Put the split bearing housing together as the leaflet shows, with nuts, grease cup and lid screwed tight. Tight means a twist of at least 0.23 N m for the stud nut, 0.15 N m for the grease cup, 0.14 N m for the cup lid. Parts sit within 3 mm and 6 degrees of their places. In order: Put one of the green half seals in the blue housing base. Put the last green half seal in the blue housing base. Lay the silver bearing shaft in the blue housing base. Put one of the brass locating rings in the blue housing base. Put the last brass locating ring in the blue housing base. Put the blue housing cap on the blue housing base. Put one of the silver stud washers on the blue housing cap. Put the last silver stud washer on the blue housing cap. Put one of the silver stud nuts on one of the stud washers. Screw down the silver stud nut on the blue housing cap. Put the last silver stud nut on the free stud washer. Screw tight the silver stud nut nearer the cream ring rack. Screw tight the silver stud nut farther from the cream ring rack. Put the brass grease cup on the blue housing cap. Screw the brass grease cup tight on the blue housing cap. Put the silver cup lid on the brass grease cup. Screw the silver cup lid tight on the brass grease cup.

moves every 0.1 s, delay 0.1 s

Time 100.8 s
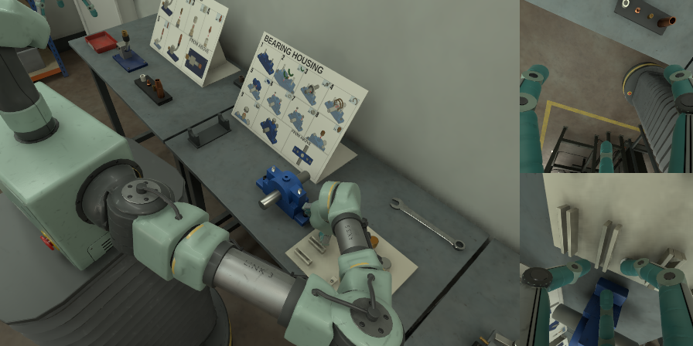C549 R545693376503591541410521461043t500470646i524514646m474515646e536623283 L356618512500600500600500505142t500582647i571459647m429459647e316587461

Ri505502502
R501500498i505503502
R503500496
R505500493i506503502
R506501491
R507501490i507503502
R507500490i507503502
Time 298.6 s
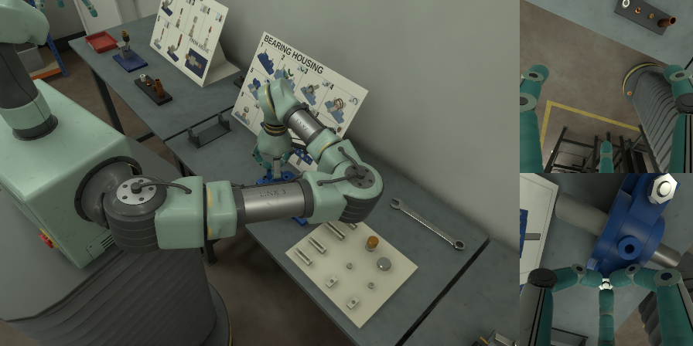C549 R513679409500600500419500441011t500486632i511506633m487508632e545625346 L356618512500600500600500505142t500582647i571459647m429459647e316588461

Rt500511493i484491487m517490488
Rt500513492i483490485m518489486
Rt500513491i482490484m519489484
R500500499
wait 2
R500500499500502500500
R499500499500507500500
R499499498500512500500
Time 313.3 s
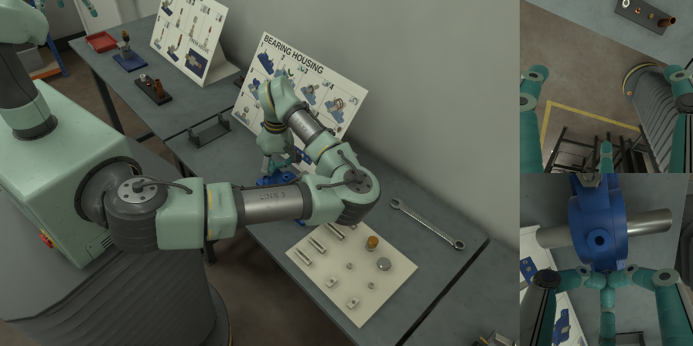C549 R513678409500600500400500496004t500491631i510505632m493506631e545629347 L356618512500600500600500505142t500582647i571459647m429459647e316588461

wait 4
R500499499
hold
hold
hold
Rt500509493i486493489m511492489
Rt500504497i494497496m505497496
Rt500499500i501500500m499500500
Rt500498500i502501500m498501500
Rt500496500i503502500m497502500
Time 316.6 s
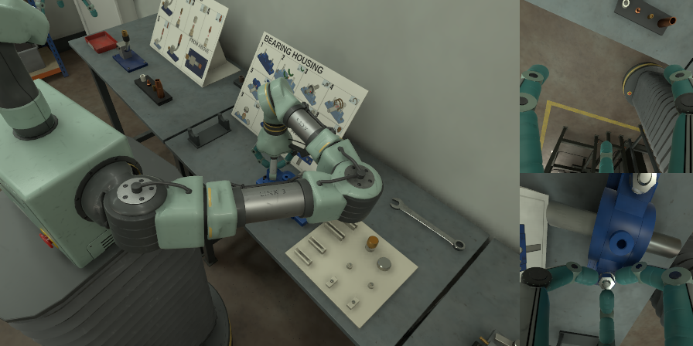C549 R512679409500600500411500455023t500481632i517510633m484510632e545626347 L356618512500600500600500505142t500582647i571459647m429459647e316588461

Rt500505500m504497500
Rt500500499i495497500m505497500
Rt500499499i499500499m505497499
Rt500505497i493496495m507496495
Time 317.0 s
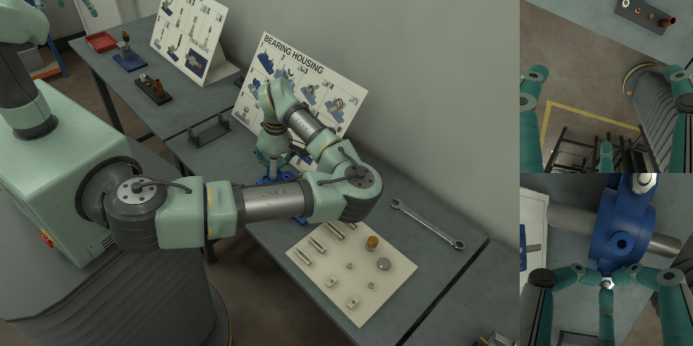C549 R512679409500600500411500455013t500485633i512507634m488507633e545626347 L356618512500600500600500505142t500582647i571459647m429459647e316588461

Rt500511494i487492489m512493489
Rt500509495i489493491m510494491
Rt500508495i488493490m511494492
Rt500509494i486492488m512493491
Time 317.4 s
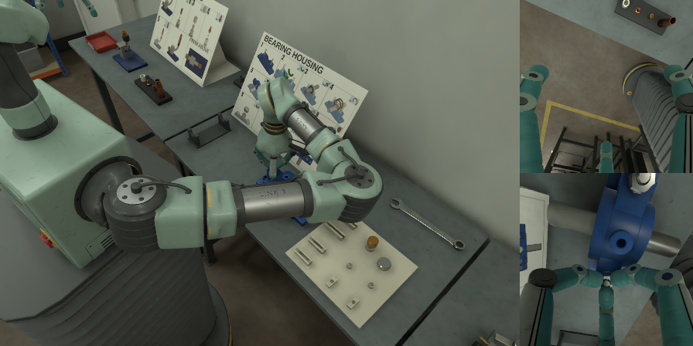C549 R512678409500600500410500455010t500487631i512507633m490506631e545626347 L355618512500600500600500505142t500582647i571459647m429459647e316588461

R500501498500500500500i486492489
Rt500510494i485491488m511494492
Rt500511493i485491488m513492490
Rm514492489
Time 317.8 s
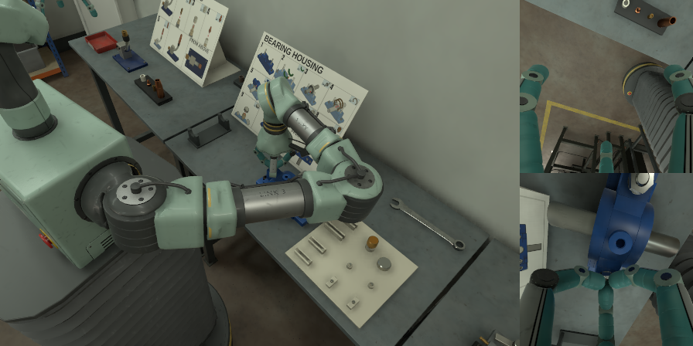C549 R512678409500600500410500455004t500489630i508505630m491505630e545625347 L355618512500600500600500505142t500582647i571459647m429459647e316588461

hold
R501502499m514492488
R500502499500502500500t500510493
R500503499500507500500
R500503499500511500500
R500503499500514500500
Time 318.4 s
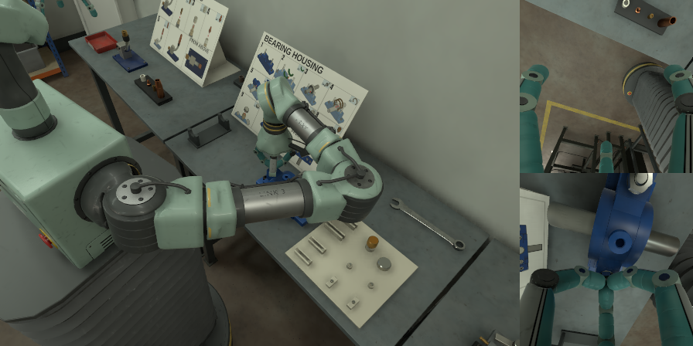C549 R512678409500600500409500459004t500489630i508505630m492505630e545626347 L355618512500600500600500505142t500582647i571459647m429459647e316588461

R500503499500515500500
R501503499500516500500
R501504499500516500500
R501504499500516500500
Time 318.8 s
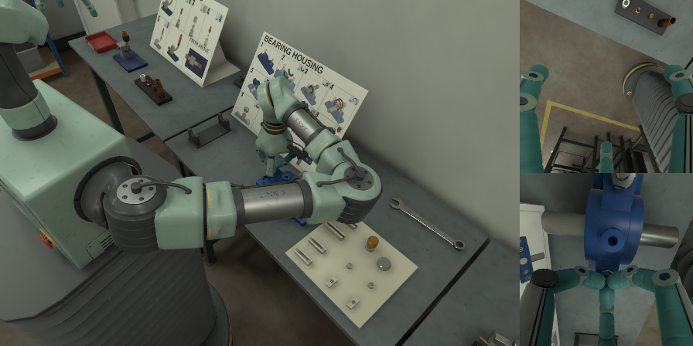C549 R512678409500600500404500474004t500489630i509505630m492505630e545627347 L355618512500600500600500505142t500582647i571459647m429459647e316588461

R500504499500516500500
R500503499500516500500m512490488
R500503499500513500500
hold
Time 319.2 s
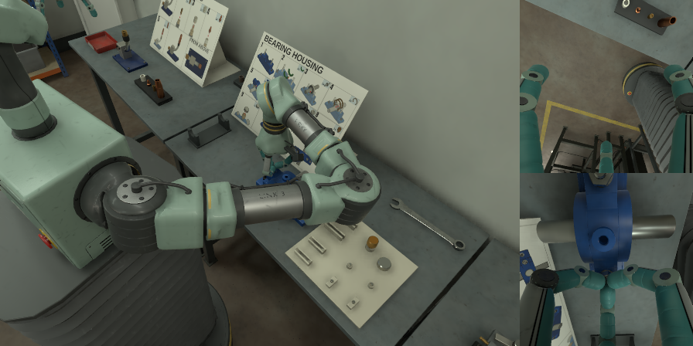C549 R512678409500600500400500490005t500489630i510504630m493506630e545628347 L355618512500600500600500505142t500582647i571459647m429459647e316588461

hold
Ri485494490m511488488
R500503499500501501500
hold
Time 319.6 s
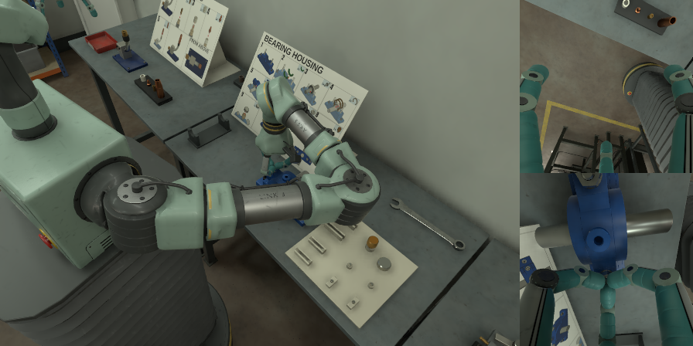C549 R512678409500600500400501495005t500489630i510504630m493506630e545629347 L355618512500600500600500505142t500582647i571459647m429459647e316588461

hold
R500499499500500500500
Ri484495490m511488488
hold
hold
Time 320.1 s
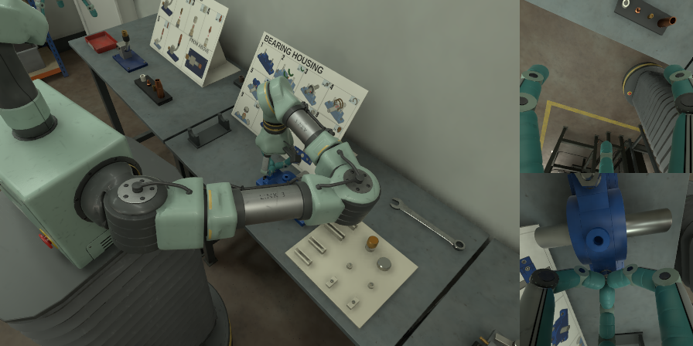C549 R512678409500600500400500495005t500489630i510504631m492505630e545628347 L356618512500600500600500505142t500582647i571459647m429459647e316588461

R500499499
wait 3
Ri486495490m512490488
Rt500505496i492498496m505494495
Rt500499500i499500500m500500501
Rt500498500i501501500m499501500
Rt500497500i503502500m497502500
Rt500496500i504502500m496503500
Rt500495501i506504501m494504501
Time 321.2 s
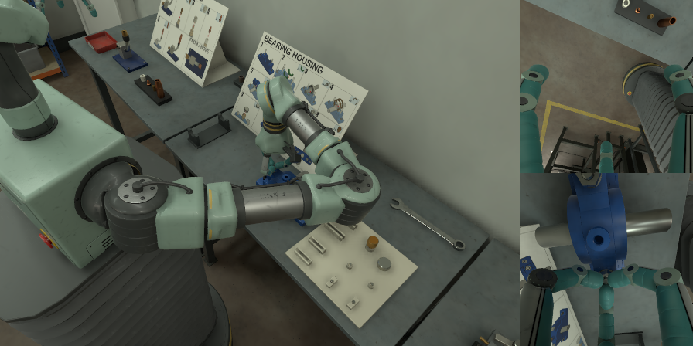C549 R512678409500600500400500495010t500486631i512505631m490506630e545628347 L356618512500600500600500505142t500582647i571459647m429459647e316588461

Rt500495502i506505502m494503502
Rt500495502i506505502
Rt500498501i505505502m497501501
Ri501502501
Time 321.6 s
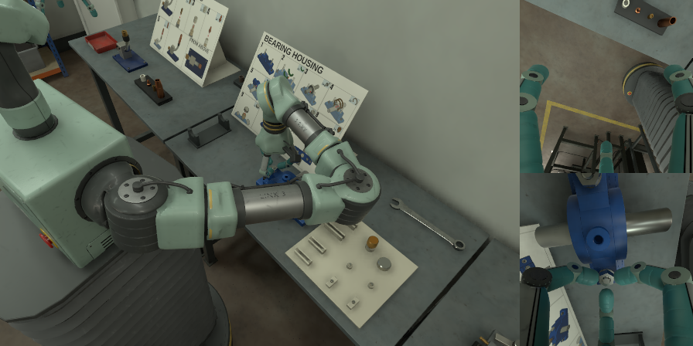C549 R512678409500600500400500495022t500481632i517509632m485509632e545628347 L356618512500600500600500505142t500582647i571459647m429459647e316588461

R500499498i499500500
hold
Ri499499500
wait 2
R501501498500489500500
R501503498500478500500
R501503498500470500500
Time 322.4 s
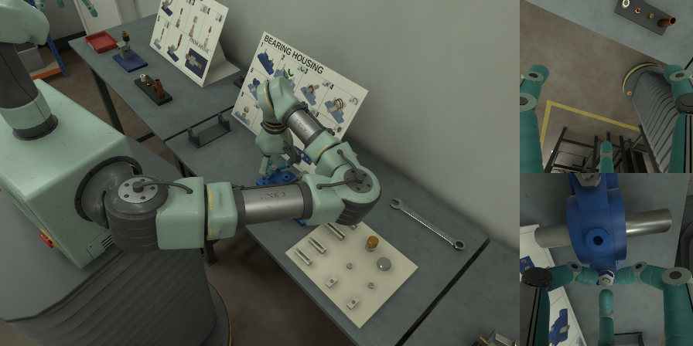C549 R512678409500600500400500490023t500481632i517510633m484509632e545628347 L356618512500600500600500505142t500582647i571459647m429459647e316588461

R500501498500469500500
R500500498500477500500
R500499499
hold
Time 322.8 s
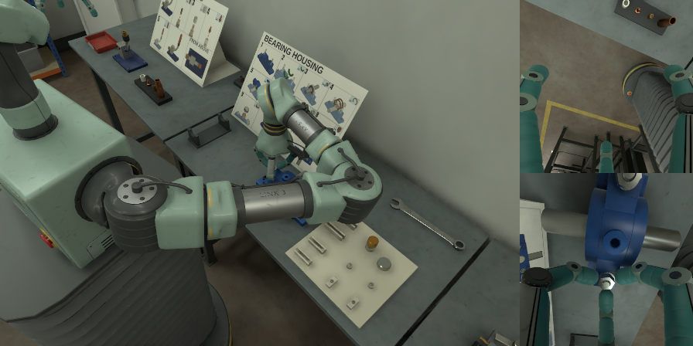C549 R512679409500600500408500461023t500481632i517510633m484509632e545626347 L356618512500600500600500505142t500582647i571459647m429459647e316588461

hold
hold
hold
Rt500505500i496498500m504498500
hold
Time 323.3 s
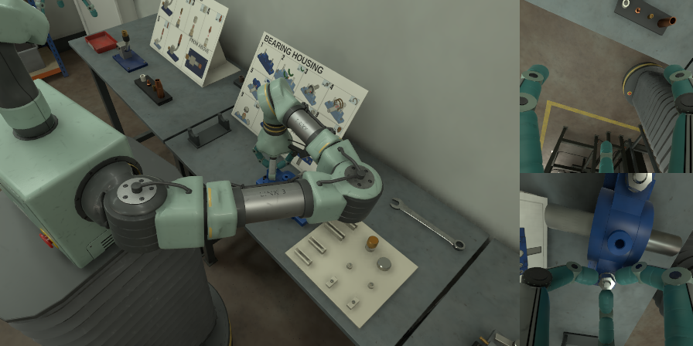C549 R512679409500600500409500459022t500481632i517510633m484509632e545626347 L356618512500600500600500505142t500582647i571459647m429459647e316588461

Ri496497500m504498500
Rt500499500i496497500m504498500
Rt500500499i499499500m501500500
Rt500505497i493496495m507496495
Rt500511493i487493489m513493489
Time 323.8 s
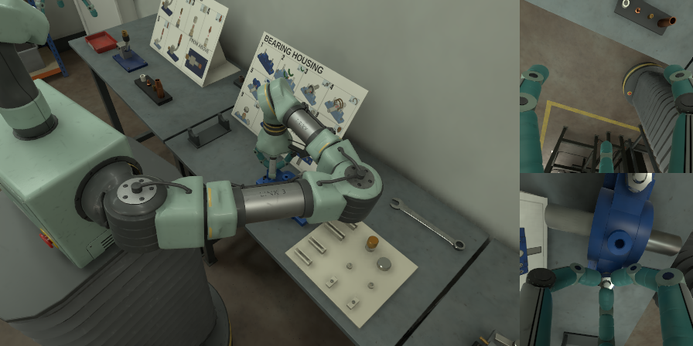C549 R512679409500600500409500459013t500485632i513507633m488507633e545626347 L356618512500600500600500505142t500582647i571459647m429459647e316588461

Rt500513491i482490484m517490485
Rt500511493i484491486m514491489
Rt500511493i482490485m515491489
hold
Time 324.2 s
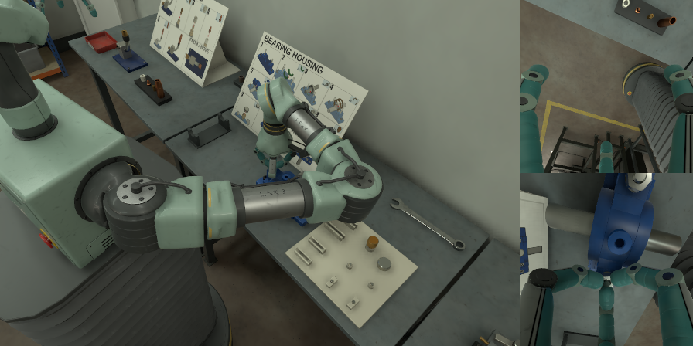C549 R512678409500600500409500459006t500489629i512506632m492505629e545626347 L355618512500600500600500505142t500582647i571459647m429459647e316588461

Rt500510494
Rt500510494i484491488
Ri486492490m514492489
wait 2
R500502498500498500500t500505497i493495495m508495494
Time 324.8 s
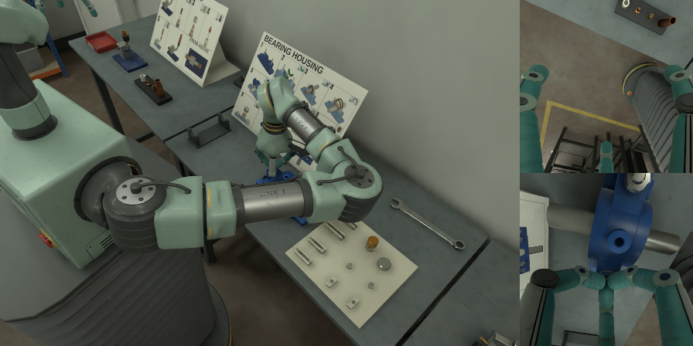C549 R512678409500600500409500459004t500490630i509505630m492505630e545626347 L355618512500600500600500505142t500582647i571459647m429459647e316588461

R500501498500497500500t500500499i499500500m501500500
R500501498500496500500t500498500i501501500m499501500
R500501498500495500500t500497500i503502500m497502500
Rt500496500i504502500m496503500
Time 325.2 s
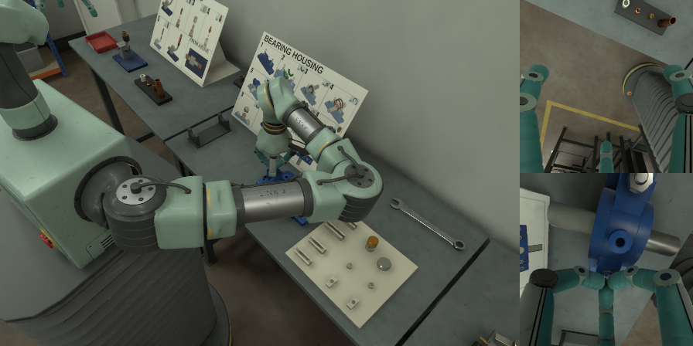C549 R512678409500600500410500455006t500489629i510506630m492505629e545625347 L356618512500600500600500505142t500582647i571459647m429459647e316588461

R500501498t500495501i504502501m496503501
Rt500496501i504502501m495503501
R500502499t500497502i504502502m496502502
Rt500499501
